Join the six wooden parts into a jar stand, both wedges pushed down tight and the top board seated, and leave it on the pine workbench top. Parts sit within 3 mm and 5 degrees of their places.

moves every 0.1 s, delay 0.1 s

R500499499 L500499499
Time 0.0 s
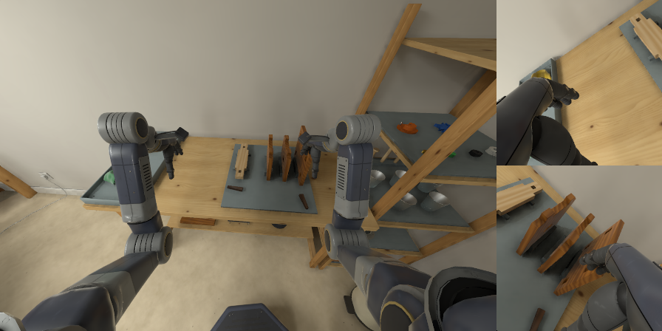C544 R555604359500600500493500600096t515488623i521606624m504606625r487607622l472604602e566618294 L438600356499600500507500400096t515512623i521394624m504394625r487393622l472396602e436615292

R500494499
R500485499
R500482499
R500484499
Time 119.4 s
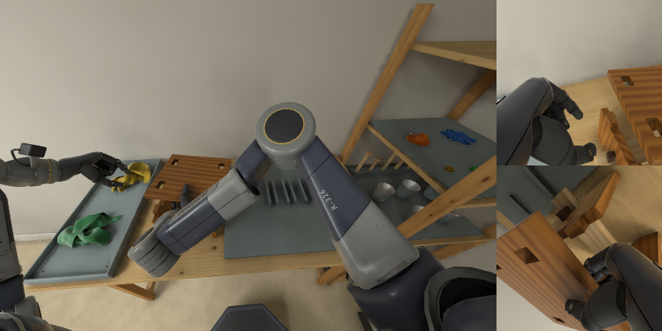C544 R451607328475493597507599509011t516533624i522560625m504559625r488557621l474555609e513544307 L403597337557582508507504400021t515479625i515428626m506457574r490460566l478461560e389609251

R488512485506495495500e479511489
R495516493
R500510498501499500500
hold
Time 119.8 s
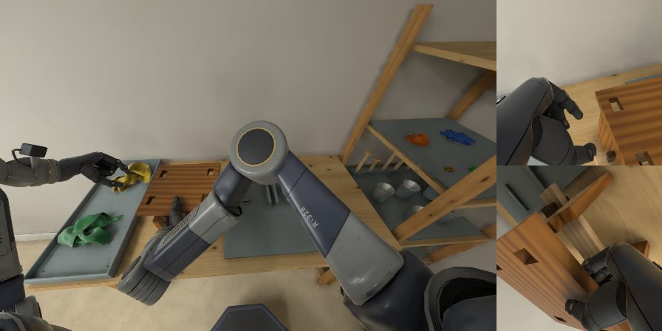C544 R447613324470490595511598514012t516533624i522560625m504559624r488557621l474555609e507549304 L403598337557582508507504400021t515479625i515428626m506457574r490460566l478461560e389610251

R502498499501500500500
Rl499499499
hold
hold
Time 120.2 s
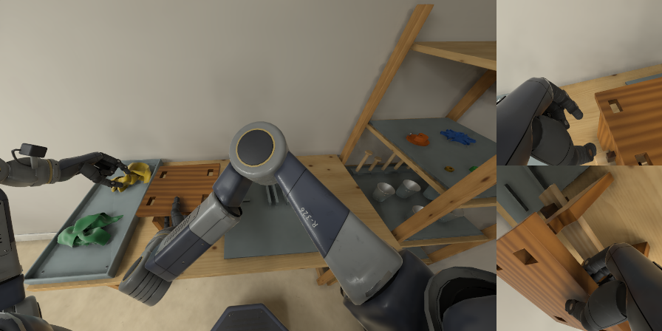C544 R447613324470490595511598514011t516533624i522560625m504559624r488557621l473555609e507549304 L403597337557582508507504400021t515479625i515428626m506457574r490460566l478461560e389610251

hold
R502498499 L502498499
hold
L502499498
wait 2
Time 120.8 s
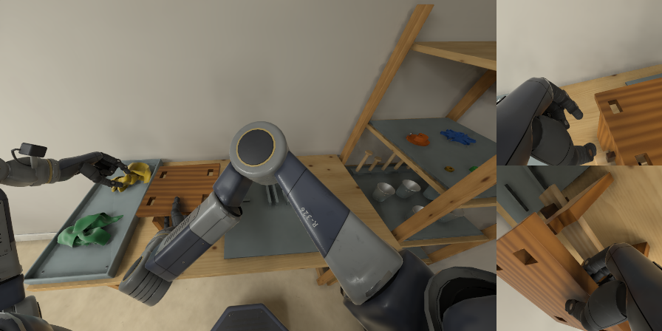C544 R447613324470490595511598514011t516533624i522560625m504559624r488557621l473555608e507548304 L404597337557582508507504400021t515479625i515428626m506457574r490460566l478461560e389610251

R502503500501499502500
R503508501501498504500
R503510501500497504500
R502509501500497504500
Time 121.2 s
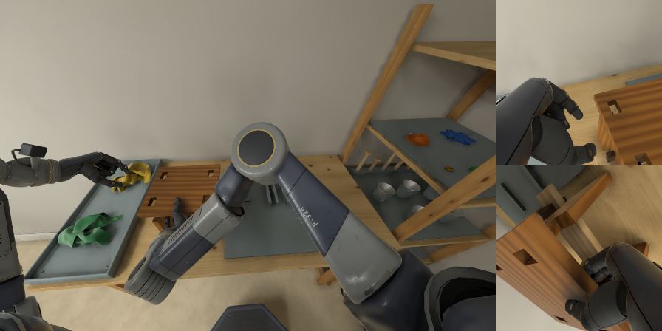C544 R447616325469489594508599514011t516533624i522560625m504559624r488557621l473555608e508550305 L404597337557582508507504400021t515479625i515428626m506457574r490460566l478461560e389610251

R502504501
R502500499
hold
hold
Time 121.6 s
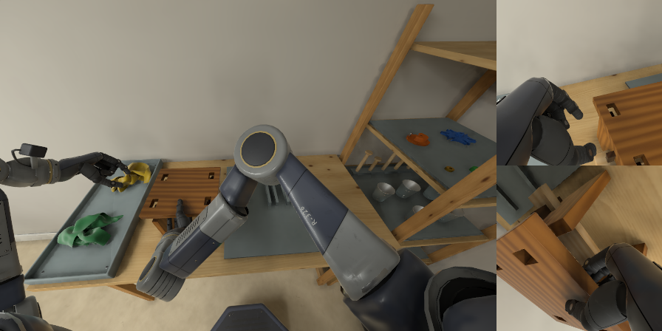C544 R447618325467489594505599513012t516533624i522560625m504559624r488557621l473555608e509551306 L404597337557582508507504400021t515479625i515428626m506457574r490460566l478461560e389610251

R501501498500499500500
R501503498500498500500i498473487m501490496r501497499
R502502499
R502501499
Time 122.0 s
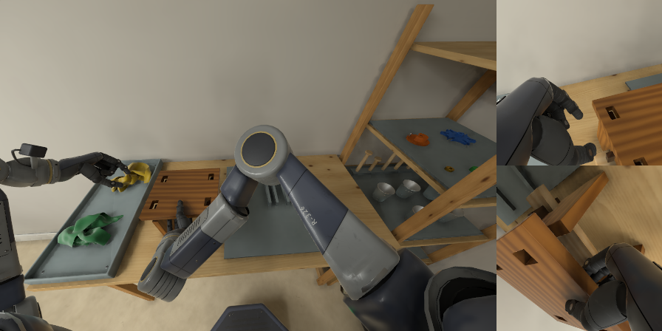C544 R447619325466490593505599512012t516533624i521560625m504559624r488557621l473555608e509551306 L404597337557582508507504400021t515479625i515428626m506457574r490460566l478461560e389610251

R501501499
R500500498
hold
R501498497
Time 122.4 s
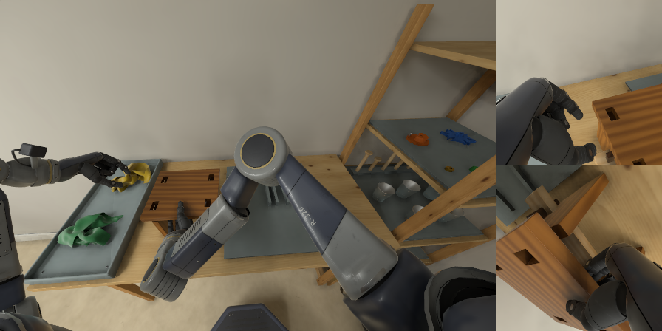C544 R447620325466490593505599512012t515533624i520560625m505559625r488558621l472555608e509552306 L404597337557582508507504400021t515479625i515428626m506457574r490460566l478461560e389610251

R502498498
R502499498
R501499499
R500500499
R501501499
R501501498
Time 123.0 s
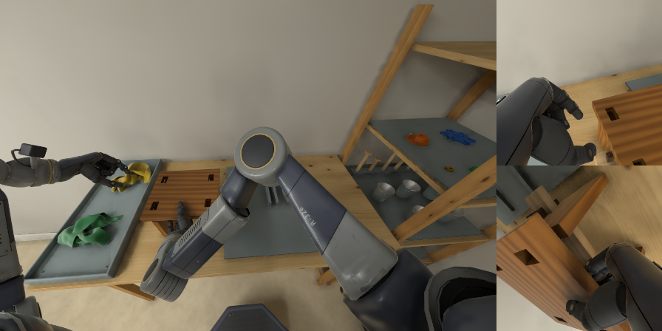C544 R447621325466490593505599513012t515533624i520560625m505559625r488558621l472556608e509553306 L404597337557582508507505400021t515479625i515428626m506457574r490460566l478461560e389610251

hold
R501499498
hold
Rt499540479l502499500
R501499498
R502501499501500501500
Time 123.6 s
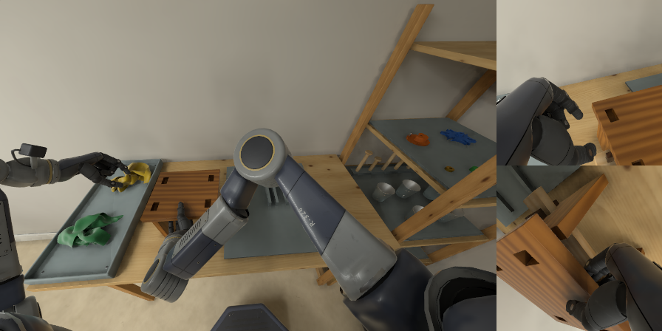C544 R447621325466490593505599512012t515533624i520560625m505559625r488558621l473556609e509553306 L403597337557582508507504400021t515479625i515428626m506457574r490460566l478461560e389610251

R502504499501500502500
R502504499
R502503499
R502502499
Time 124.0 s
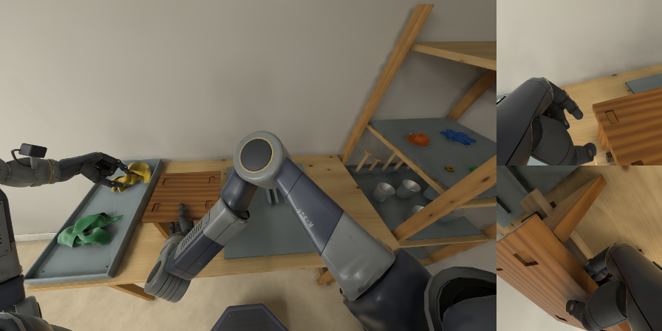C544 R448623325466489593503599512012t515533624i520560625m505559625r488558621l473556609e509554306 L404597337557582508507504400021t515479625i515428626m506457574r490460566l478461560e389610251

R501502499
Rt500540479r500497499l499499500
hold
hold
R501500499500500500500t499522492i500486495m500495498r500498500
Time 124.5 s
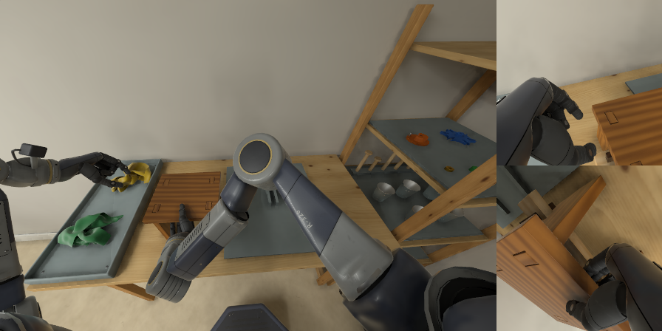C544 R448624325466489593503599513012t514532624i520559625m505559625r488558621l472555609e508555306 L403597337557582508507504400021t515479625i515428626m506457574r490460566l478461560e389610251

Rt500501500i500500501m500500501r501500500l501500500
R501500499t500499500i500502500m500502500r500502500l500502500
Rt500498500i500503500m500503500r500503500l500503500
Rt500498499i500503499m500504499r500504500l500505500
Rt500493499i500508500m500508500r500508500l500509500
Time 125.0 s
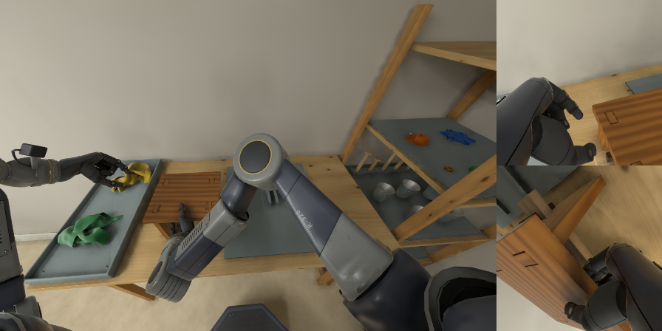C544 R448624325466489593503599513018t515529625i520562626m505561625r488560621l473558609e508555306 L403597337557582508507504400021t515479625i515428626m506457574r490460566l478461560e389610251

Rt500486499i500515500m500515500r500514500l500515501
Rt500488500i501513500l499514501
Rm499508500r499510500l500513500
Rm499503500l500508499
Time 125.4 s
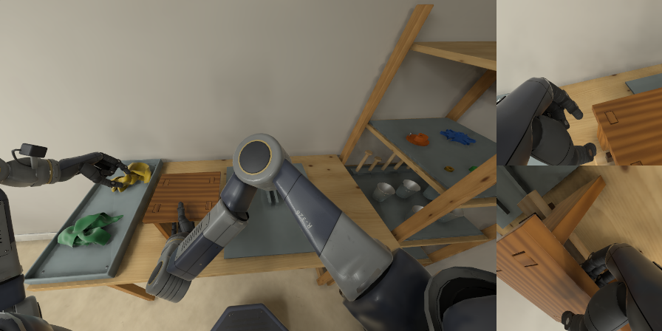C544 R448625325466489593503599513044t515517624i520576625m505576625r488574622l472574610e508555306 L403597337557582508507504400021t515479625i515428626m506457574r490460566l478461560e389610251

hold
hold
Rr500501500l500501500
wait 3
R503500495t500501500
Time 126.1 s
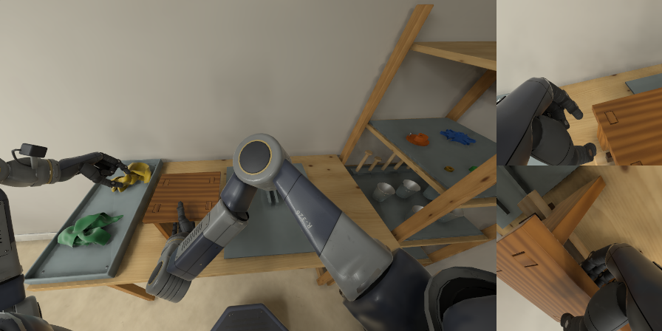C544 R448625325466489593503599513047t515515624i521577625m504578625r487578621l473580609e508555306 L403597337557582508507504400021t515479625i515428626m506457574r490460566l478461560e389610251

R507500487
R510499478e495499496
R512499471e491499493
R513499466
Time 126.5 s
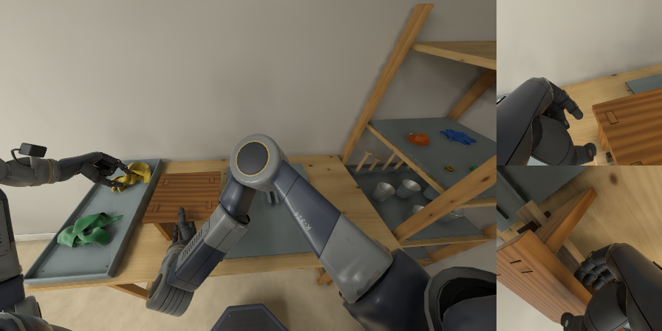C544 R451624318466489593503599512047t515516624i521577625m504578625r487578621l473580609e507555305 L403597337557582508507504400021t515479625i515428626m506457574r490460566l478461560e389609251

R514499464
R513499467
R511499473
R507499482
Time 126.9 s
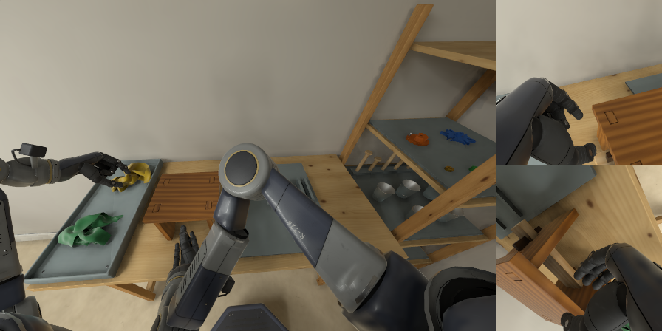C544 R456624304466489593503599512047t515516624i521577625m504578625r487578621l473580609e502557302 L403597337557582508507505400021t515479625i515428626m506457574r490460566l478461560e389610251

R503500491
hold
hold
hold
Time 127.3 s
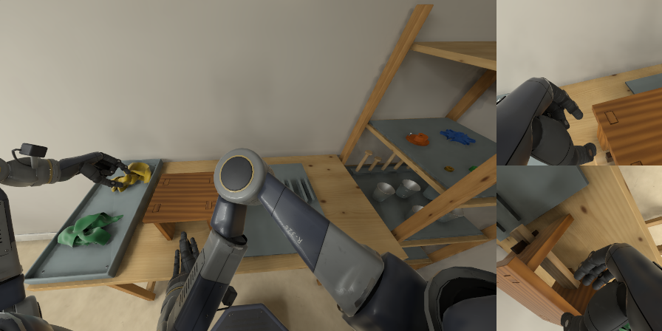C544 R457624300466489593503599513047t515516624i521577625m504578625r487578621l473580609e500559300 L404597337557582508507504400021t515479625i515428626m506457574r490460566l478461560e389610251

hold
hold
hold
hold
